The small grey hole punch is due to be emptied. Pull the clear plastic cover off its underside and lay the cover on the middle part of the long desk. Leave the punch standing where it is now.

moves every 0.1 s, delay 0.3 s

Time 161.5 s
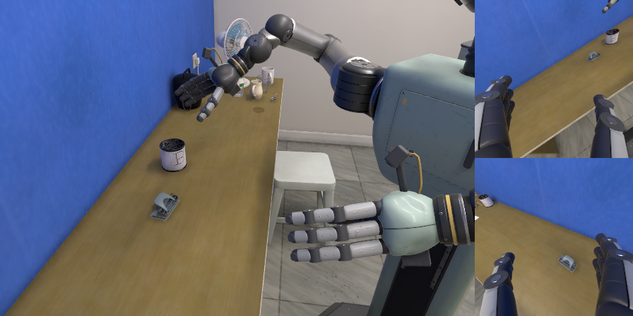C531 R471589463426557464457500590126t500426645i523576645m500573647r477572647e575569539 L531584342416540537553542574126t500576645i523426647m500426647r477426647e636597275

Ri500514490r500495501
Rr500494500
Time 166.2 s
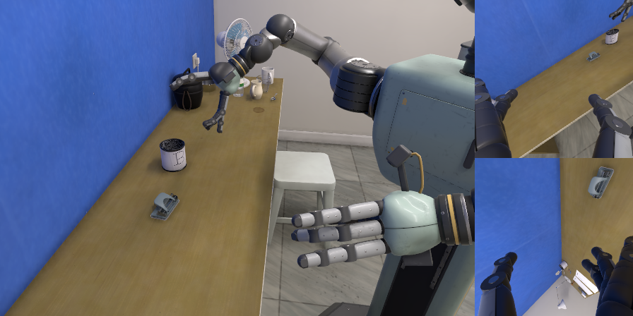C531 R472589463426557465566569472122t500429645i523604628m500569647r477554646e574571539 L531584342416540537552542574116t500567645i523397629m500433646r477397629e636597275

R498519500492509495500
R498521500497506498500e497509500
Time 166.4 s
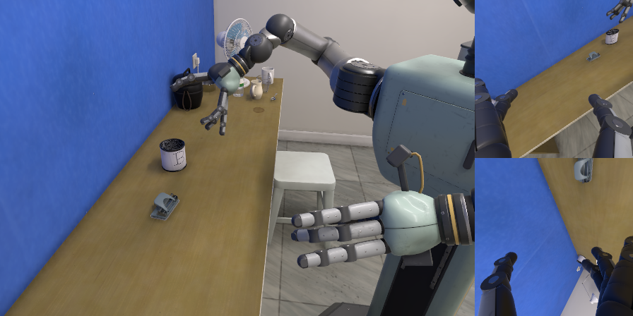C531 R472590463425557465566553446122t500429645i523604628m500569647r477554646e574572539 L531584342416540537552542574116t500567645i523397629m500433646r477397629e636597275

R499517501498505499500e490524498
R499515500498504498500e480540495
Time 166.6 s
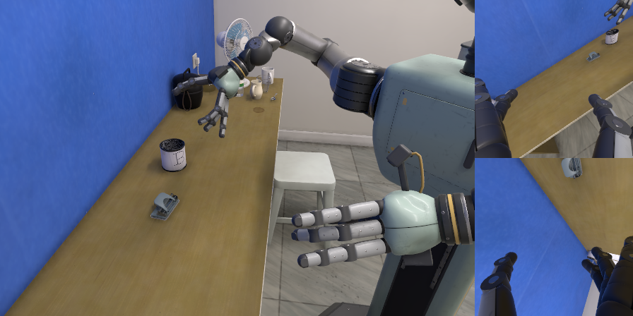C531 R471595463425558467563545437122t500429645i523604628m500569647r477554646e574572539 L531584342416540537552542574116t500567645i523397629m500433646r477397629e637597275

R498515500498504498500e475547491
R498515500499504499500e477543488
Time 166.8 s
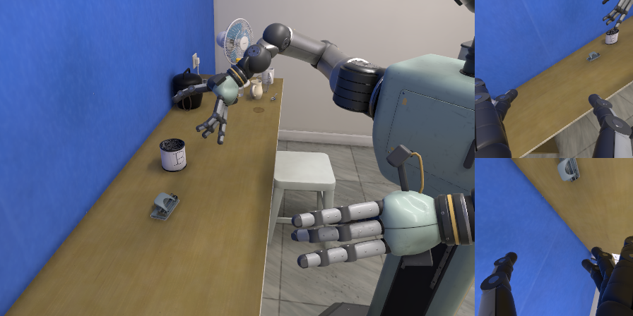C531 R470598463425558468561544435123t500429645i523604628m500569647r477554646e572577538 L531584342416540537552542574116t500567645i523397629m500433646r477397629e637597275

R499515500499505499500e484532490
R498524499498507497500e494515495
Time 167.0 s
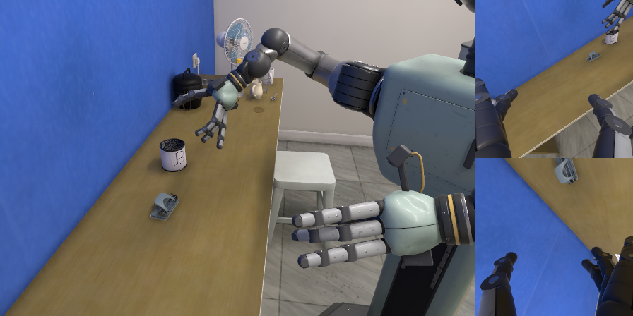C531 R470602463425558470560542431123t500429645i523604628m500569647r477554646e567588536 L531584342416540537552542574116t500567645i523397629m500433646r477397629e637597275

R495540499496511496500e503504499
R494548500494515495500e503502500
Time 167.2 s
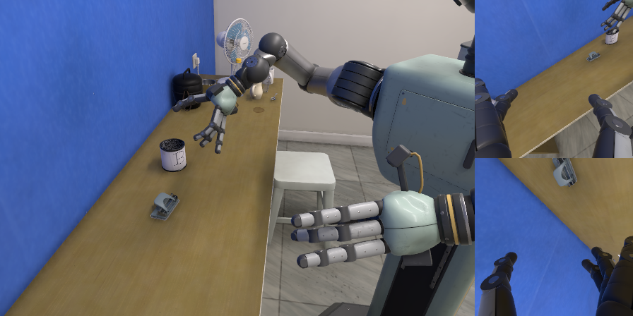C531 R469605463424558472558541430123t500429645i523604628m500569647r477554646e564596534 L531584342416540537552542574116t500567645i523397629m500433646r477397629e636597275

R494550500493516495500e499505498
R493546499493516496500e495505498
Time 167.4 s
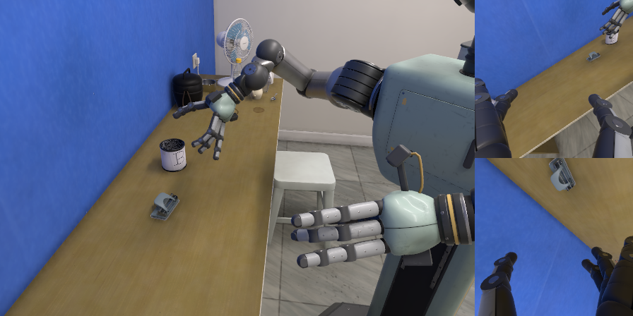C531 R468613463424560476554537424123t500429645i523604628m500569647r477554646e564597534 L531584342416540537552542574116t500567645i523397629m500433646r477397629e637597275

R494543499493516496500e490504497
R495539499493516496500e486502496
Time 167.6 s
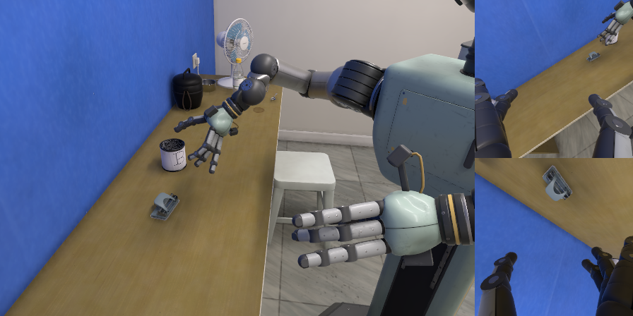C531 R466625463424562482545531416123t500429645i523604628m500569647r477554646e564598533 L532584342416540537552542574116t500567645i523397629m500433646r477397629e637597275

R496534500494517496500e480500497
R496529500494517497500e476496496
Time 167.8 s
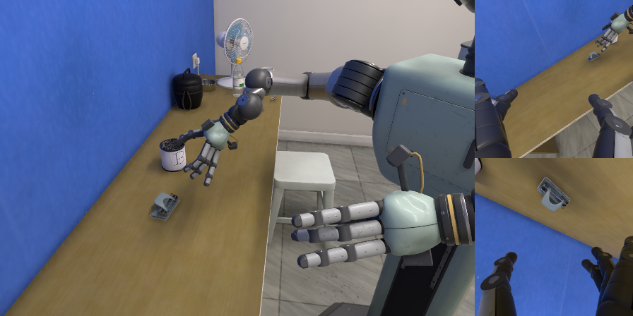C531 R464637463424564489533523408123t500429645i523604628m500569647r477554646e562599533 L531584342416540537552542574116t500567645i523397629m500433646r477397629e636597275

R496525499493516497500e471489495
R498520499493516497500e463478495
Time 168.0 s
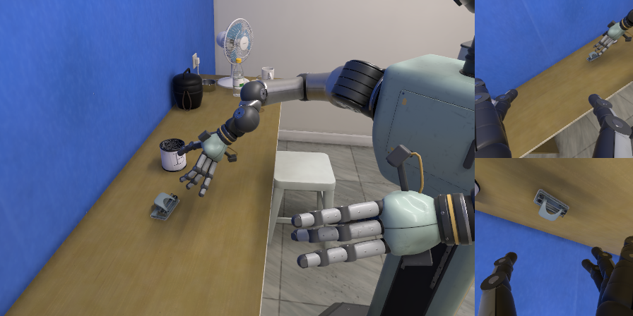C531 R463642463425566495524520405123t500429645i523604628m500569647r477554646e558599532 L531584342416540537552542574116t500567645i523397629m500433646r477397629e637597275

R498516499493517497500e453469491
R499513498494517497500e445465485
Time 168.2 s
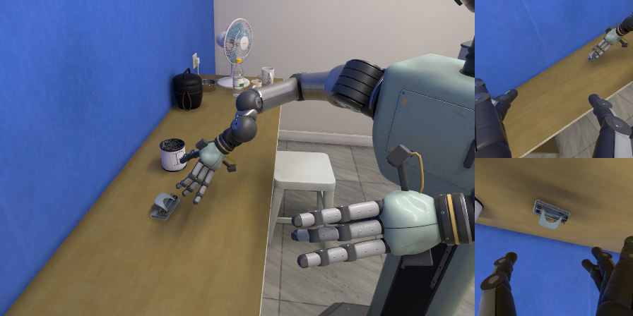C531 R462648463426568500512514402123t500429645i523604628m500569647r477554646e553597531 L531584342416540537552542574116t500567645i523397629m500433646r477397629e637597275

R498510498494517498500e443462478
R495511501494516499500e450461475
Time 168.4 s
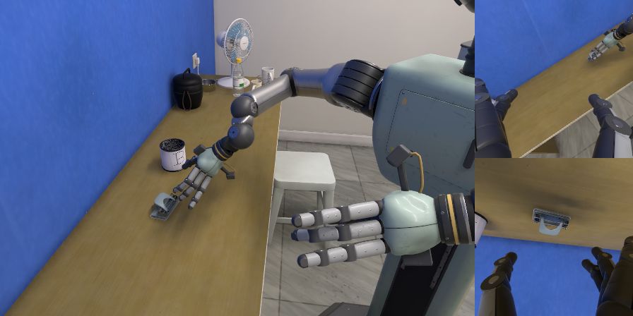C531 R461652463428569506500509400123t500429645i523604628m500569647r477554646e543591529 L531584342416540537552542574116t500567645i523397629m500433646r477397629e637597275

R491518503495514498500e458468475
R489521502497510498500
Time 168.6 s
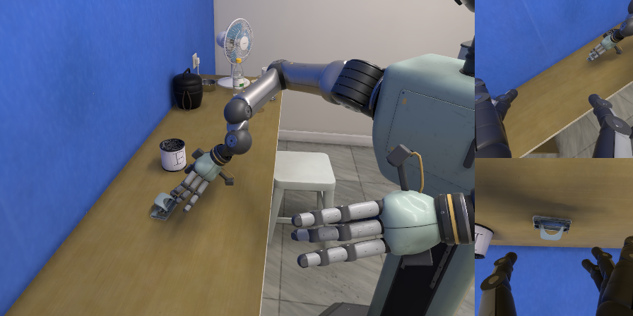C531 R461655463431571512488505401123t500429645i523604628m500569647r477554646e532583525 L531584342416540537552542574116t500567645i523397629m500433646r477397629e637597275

R487518503
R492512503499501500500
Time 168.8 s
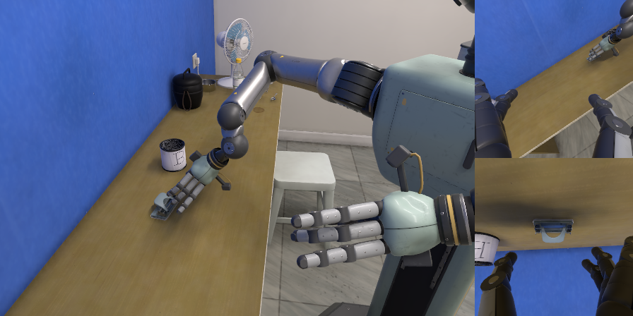C531 R458660464434573518475501403123t500429645i523604628m500569647r477554646e523576520 L531584342416540537552542574116t500567645i523397629m500433646r477397629e636597275

R497504502
hold
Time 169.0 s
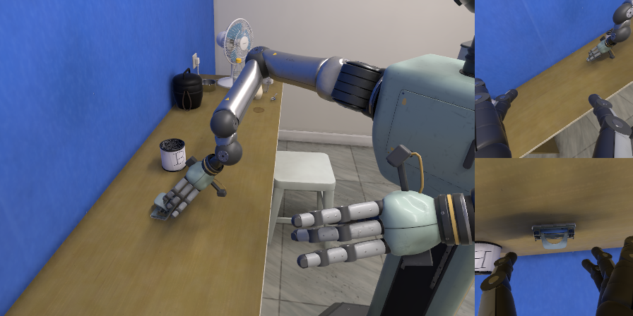C531 R456663464434573519473501404123t500429645i523604628m500569647r477554646e519574517 L531584341416540537552542574116t500567645i523397629m500433646r477397629e637597275

hold
hold
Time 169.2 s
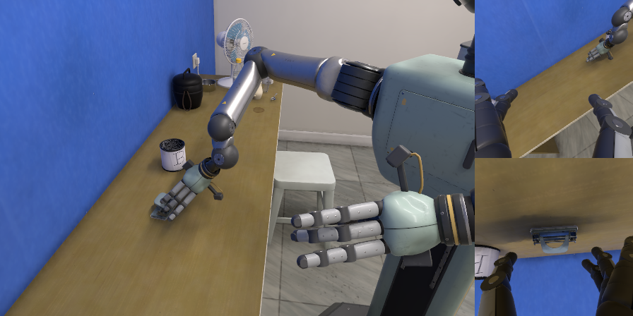C531 R455665465434573519473500404123t500429645i523604628m500569647r477554646e519574517 L531584342416540537552542574116t500567645i523397629m500433646r477397629e637597275

hold
R500502500
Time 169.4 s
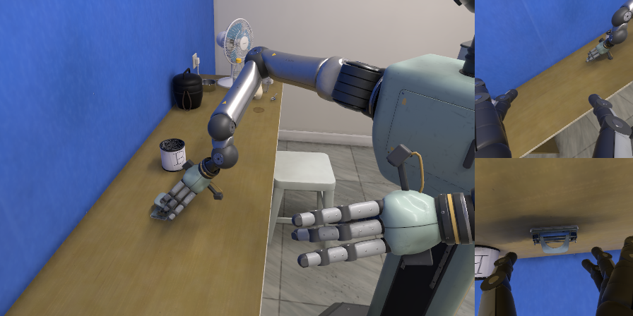C531 R455665465434573518473500404123t500429645i523604628m500569647r477554646e519574517 L531584342416540537552542574116t500567645i523397629m500433646r477397629e637597275

R498505501
R495508502
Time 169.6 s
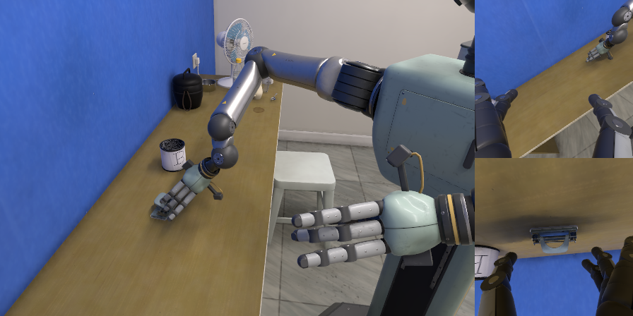C531 R455665464434573518473500404123t500429645i523604628m500569647r477554646e519574517 L531584342416540537552542574116t500567645i523397629m500433646r477397629e637597275

R493510501
R493511502
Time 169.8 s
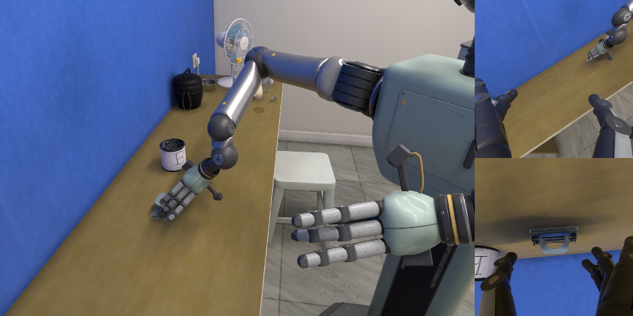C531 R454666465434573518473500404123t500429645i523604628m500569647r477554646e519574517 L531584342416540537552542574116t500567645i523397629m500433646r477397629e637597275

R492511502
R492510502e497502496
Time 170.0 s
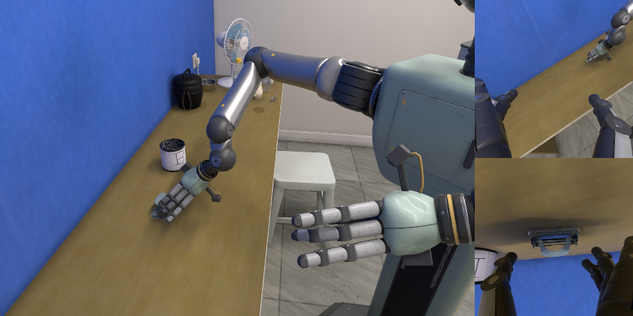C531 R452668465434573518473500404123t500429645i523604628m500569647r477554646e518574516 L531584342416540537552542574116t500567645i523397629m500433646r477397629e637597275

R493510502e497504497
R496509502e497504497
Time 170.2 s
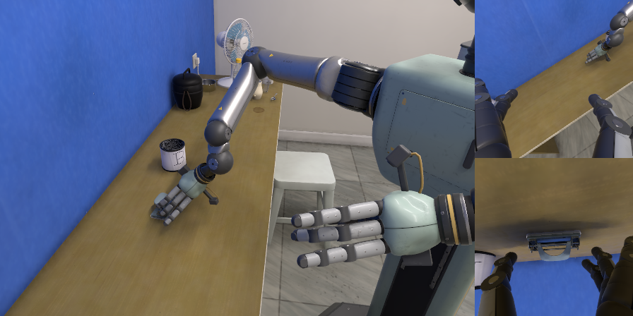C531 R450672465434573518473500404123t500429645i523604628m500569647r477554646e516574515 L531584342416540537552542574116t500567645i523397629m500433646r477397629e637597275

R496505500
hold
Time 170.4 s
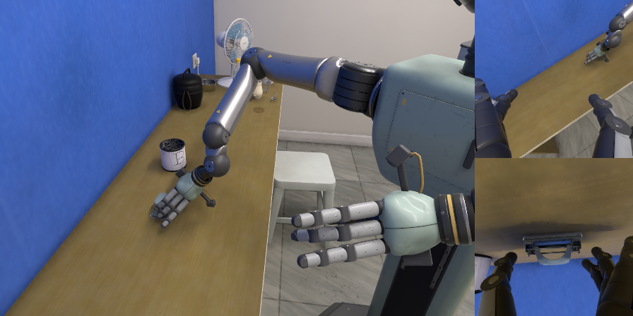C531 R448674466434573519473500404123t500429645i523604628m500569647r477554646e516575514 L531584342416540537552542574116t500567645i523397629m500433646r477397629e637597275

R500499500
hold
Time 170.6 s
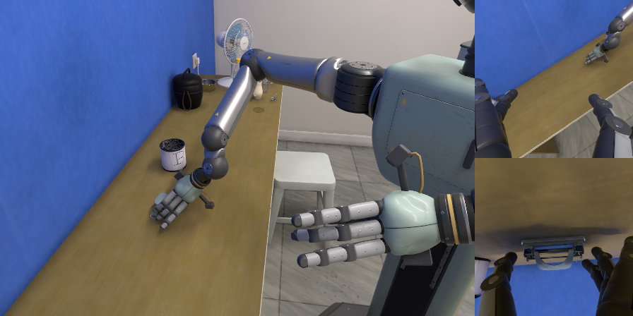C531 R447675466434573519473500404123t500429645i523604628m500569647r477554646e515575513 L531584342416540537552542574116t500567645i523397629m500433646r477397629e637597275

hold
Rt500503500m500493501r500482500
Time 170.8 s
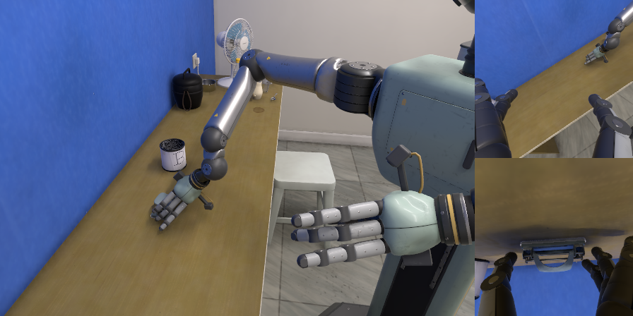C531 R447675466434573518473500404123t500429645i523604628m500569647r477554646e515575513 L531584342416540537552542574116t500567645i523397629m500433646r477397629e637597275

Rt500517504m500488502r500481500
Rt500519505m500488502r500482500
Rt500518504m500489501r500485500
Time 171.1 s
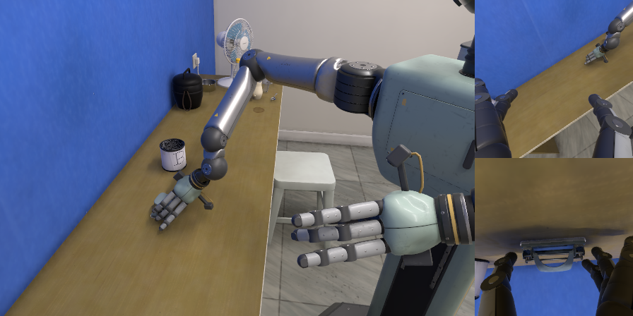C531 R447675466434573518473500404121t500430645i523604628m500568647r477552647e515575513 L531584342416540537552542574116t500567645i523397629m500433646r477397629e637597275

Rt500513502m500491500r500487500
Rt500510501m500492500r500487500
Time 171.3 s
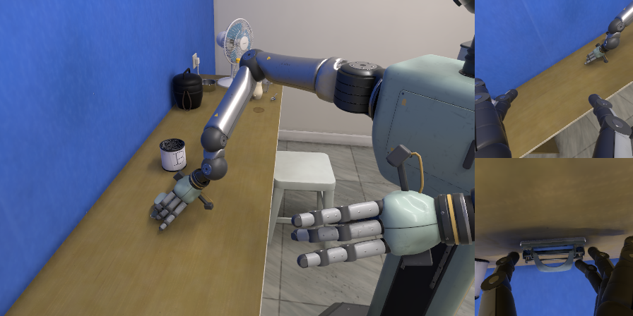C531 R447675466434573518473500404098t500442649i523604628m500558649r477537647e515575513 L531584342416540537552542574116t500567645i523397629m500433646r477397629e637597275

Rt500511500m500493499r500486499
Rt500513500m500492499
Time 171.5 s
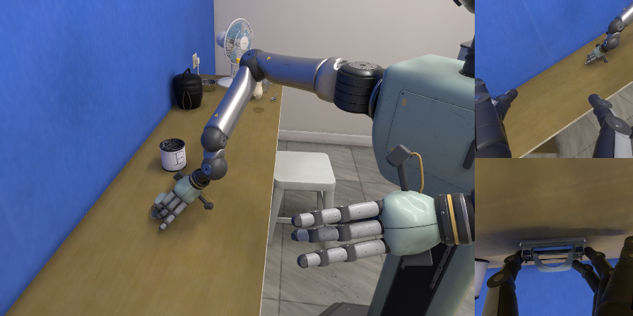C531 R447675466434573518473500404092t500444649i523604628m500554649r477536647e515575513 L531584342416540537552542574116t500567645i523397629m500433646r477397629e637597275

Rt500516500m500491499
Rt500521501m500488500
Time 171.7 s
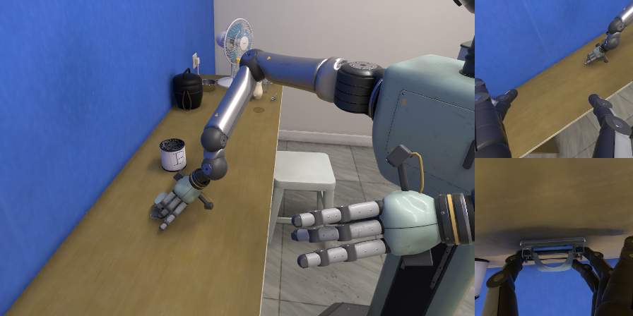C531 R447675466434573518473500404090t500445649i523604628m500552648r477535648e515575513 L531584342416540537552542574116t500567645i523397629m500433646r477397629e637597275

Rt500525501m500485500
hold
R501498500 L501499500498501501500
R501492500t500515500 L501499500490505505500
R502485499499499501500t500516500 L502499500479510509500
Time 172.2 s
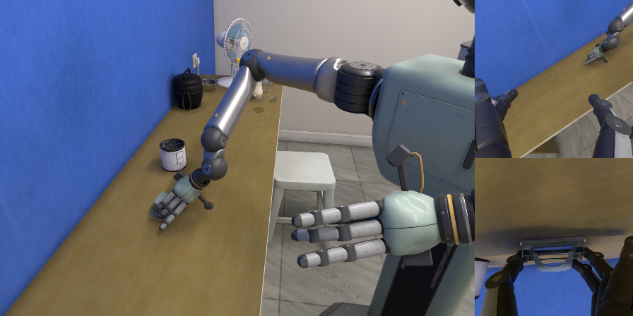C531 R447675466434573519473500404088t500446649i523604628m500552648r477535648e515575513 L531584342416540537552542574116t500567645i523397629m500433646r477397629e636597275

R504477495500496501500 L502499500468515514500
R507473489500491500500 L502499500460519518500
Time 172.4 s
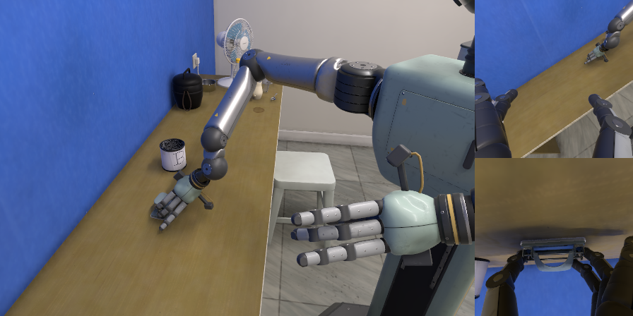C531 R447674466434573518473500404089t500446649i523604628m500552648r477535648e516575514 L531584342416540537554553566116t500567645i523397629m500433646r477397629e637597275

R510481484500486500500m500486500r500487498 L502499499457521519500
R512492481500483500500 L502500499457521519500
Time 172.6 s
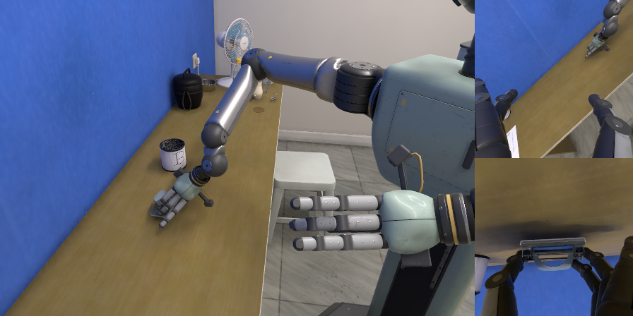C531 R448670465433573516476500403089t500445649i523604628m500552648r477535648e518575516 L531584342416540537554568549116t500567645i523397629m500433646r477397629e637596274

R513497479500482500500 L502500500457521519500
R513498478500481501500 L501499500455521520500
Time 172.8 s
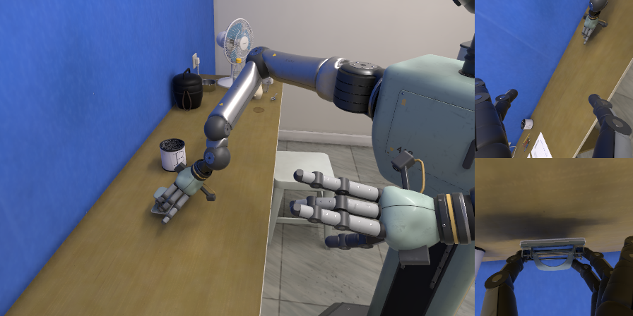C531 R450665461432573507489500401089t500445649i523604628m500552648r477535648e522575520 L531584342416540537545589507116t500567645i523397629m500433646r477397629e637595274

R513499478500481501500 L501499499456521520500
R514499478500481500500 L502500499456521519500
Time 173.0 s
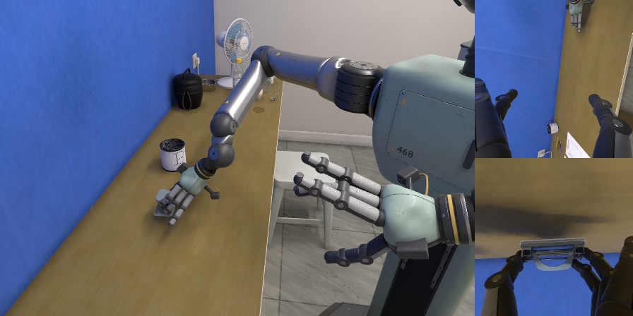C531 R452665457432573500500500400089t500445649i523604628m500552648r477535648e526575522 L531584342416540537534591479116t500567645i523397629m500433646r477397629e638595274

R513498478500481500500 L502500500456521519500
R512498479500482500500 L502499500457521519500
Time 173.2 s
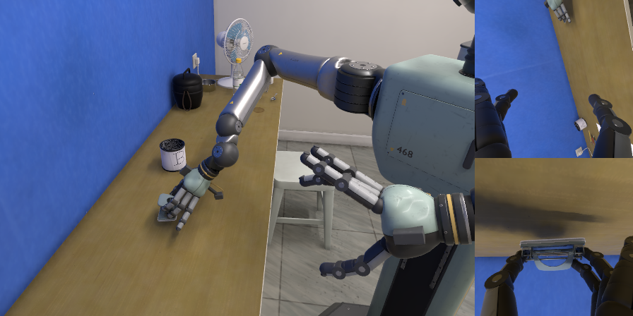C531 R455665451432573488517500402089t500445649i523604628m500552648r477535648e528575524 L531584342416540537510578438116t500567645i523397629m500433646r477397629e638594274

R513498478500482500500 L502499500461518517500
R513498477499481500500 L501500500466516515500
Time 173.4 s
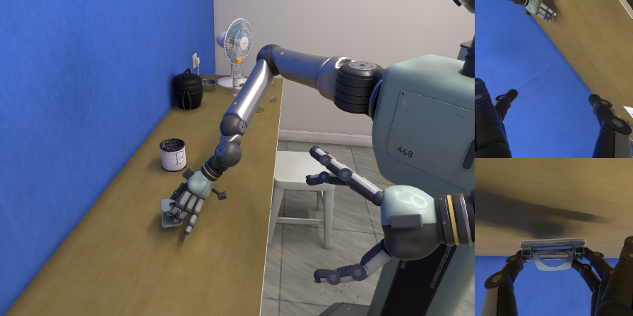C531 R457665447434573481528500404089t500445649i523604628m500552648r477535648e530574525 L531584342416540537494560420116t500567645i523397629m500433646r477397629e639594273

R513498478500481500500 L497508501478513508500
R512499479500481500500 L492519503490509500500
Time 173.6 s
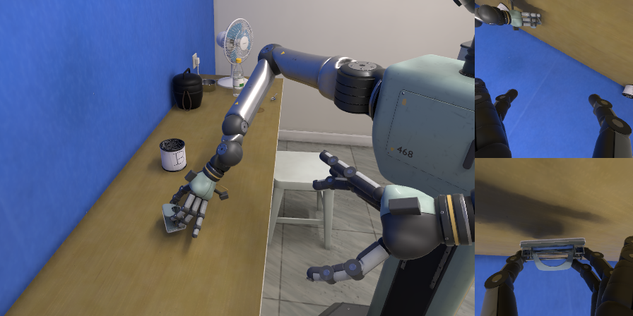C531 R460665442437573472541500409089t500445649i523604628m500552648r477535648e530574525 L531584342416540536476532408116t500567645i523397629m500433646r477397629e639593273

R512499478500481500500 L486531505493510496500
R511498478500481500500 L482540506492513495500
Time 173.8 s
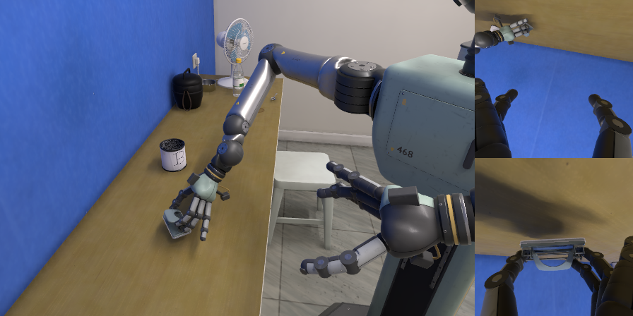C531 R463665437442573464553500415089t500445649i523604628m500552648r477535648e530574525 L531586342417541537465513407116t500567645i523397629m500433646r477397629e639593273

R512498477500481500500 L481543507491514495500
R513498478500482500500 L481543507491514495500
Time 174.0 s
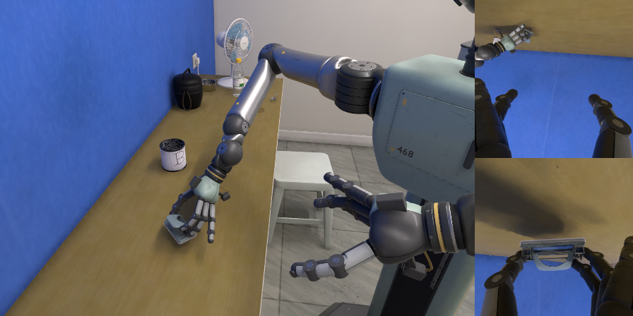C531 R466665431449573454568500426089t500445649i523604628m500552648r477535648e530574525 L526595343423547542456508411116t500567645i523397629m500433646r477397629e635596274

R513498478500482500500 L481544507491515495500
R511498478500482500500 L481543506492515495500
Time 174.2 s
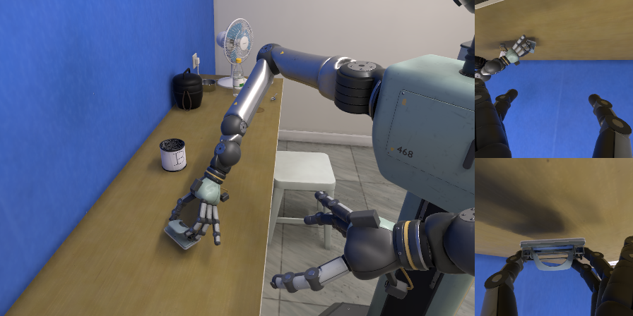C531 R468665427455573449575500434089t500445649i523604628m500552648r477535648e528574524 L523602345428551546449505414116t500567645i523397629m500433646r477397629e631598276

R512498478500481500500 L481543507493515495500
R512498477500481500500 L480543507493515495500
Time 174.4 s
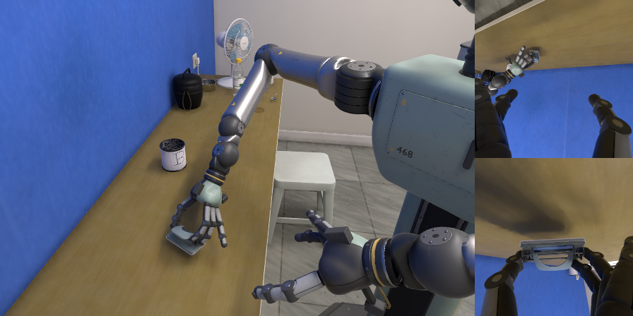C531 R470665422462573443584501445089t500445649i523604628m500552648r477535648e526574523 L519612346436557550439501421116t500567645i523397629m500433646r477397629e625600278

R512498478500482500500 L480543507493516496500
R512497477500481499500 L480543507493516496500
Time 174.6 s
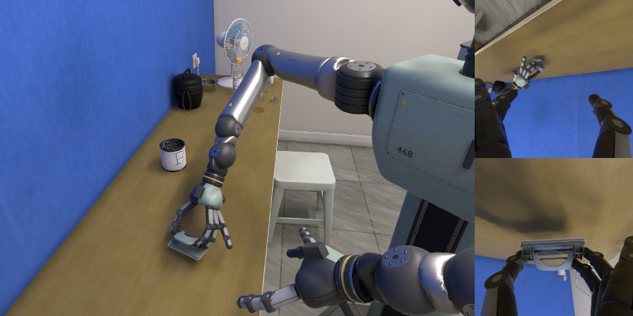C531 R474665416473573437592501461089t500445649i523604628m500552648r477535648e524574521 L513625349446564555428500430116t500567645i523397629m500433646r477397629e618601281

R512497477500481500500 L480544507494516496500
R511498477500482500500 L480542507495516497500
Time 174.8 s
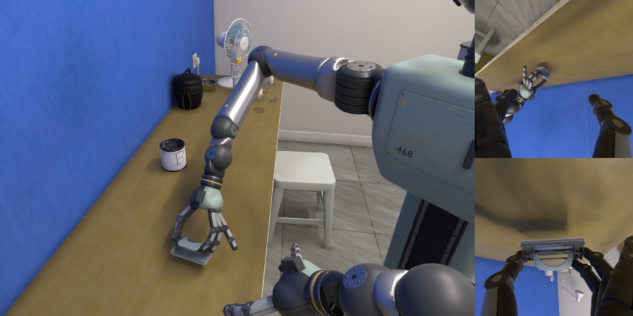C531 R475665412479573435595501470089t500445649i523604628m500552648r477535648e520575518 L510632350453567558422499438116t500567645i523397629m500433646r477397629e611601284

R512498477500482500500e478500479 L481543507495516497500
R512497476500481500500e479497477 L480542510495515497500
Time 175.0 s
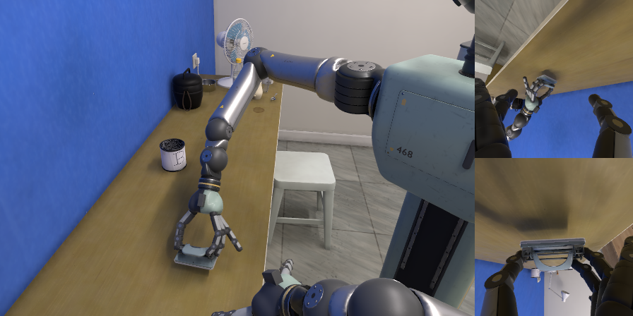C531 R479664406491573432599500488089t500445649i523604628m500552648r477535648e517575515 L504644352465572561413499451116t500567645i523397629m500433646r477397629e603600288

R512498477500481500500e479498475 L482534519496511498500
R511498478500482500500e478498473 L484526529498507499500
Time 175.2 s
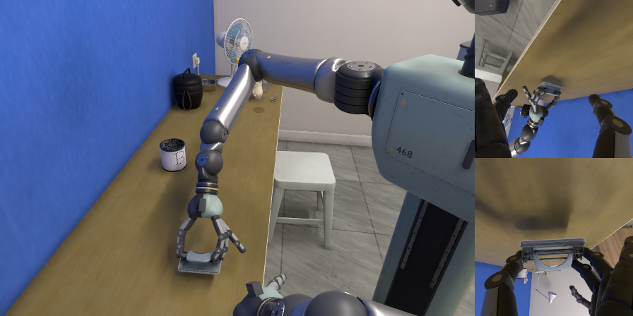C531 R481664402499573432600500498089t500445649i523604628m500552648r477535648e513575511 L501652353473574562409500460116t500567645i523397629m500433646r477397629e594599294

R510498481500486500500 L487520536
R507497486500490500500 L490513536499500500500
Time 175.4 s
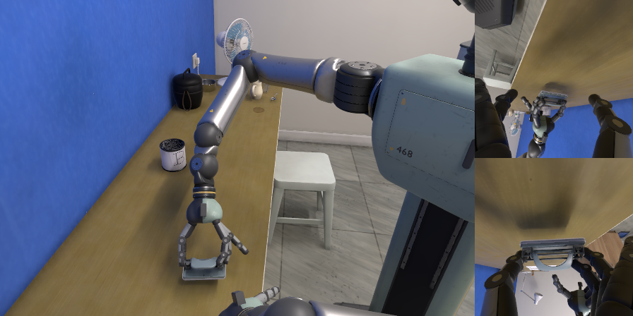C531 R483664397509573432599500513089t500445649i523604628m500552648r477535648e508575506 L497660357480576562405501468116t500567645i523397629m500433646r477397629e585597302

R506498493 L493509531
L495506522
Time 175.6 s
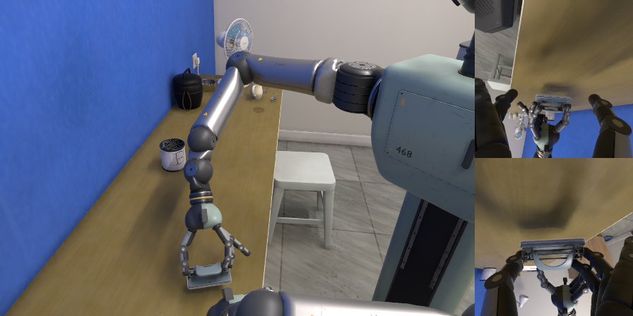C531 R486664392518573434597500526089t500445649i523604628m500552648r477535648e504574500 L493666367482576562404501471116t500567645i523397629m500433646r477397629e579597309

L499503511
hold
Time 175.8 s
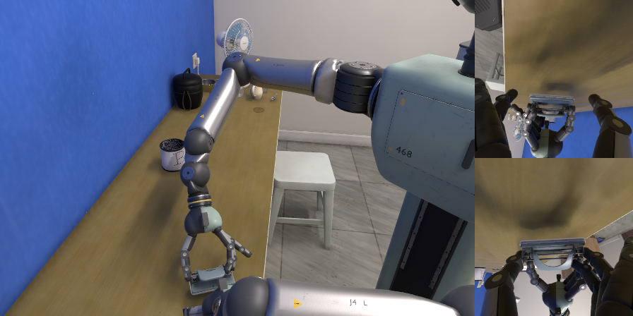C531 R486664391520573435596500529089t500445649i523604628m500552648r477535648e503574498 L491667372483576562404501471116t500567645i523397629m500433646r477397629e576598314

hold
hold
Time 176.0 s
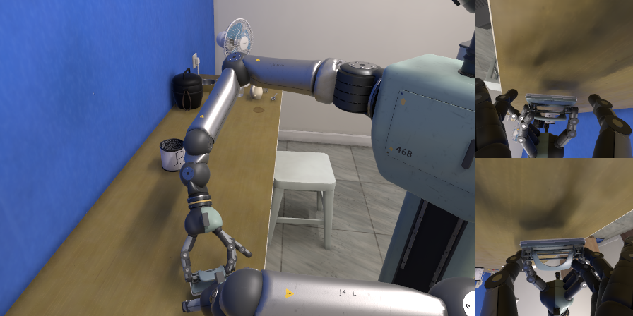C531 R486664391520573435596500529089t500445649i523604628m500552648r477535648e503574498 L491668375482577562404501471116t500567645i523397629m500433646r477397629e576599316

L500500504501500501500
L499501508503500501500
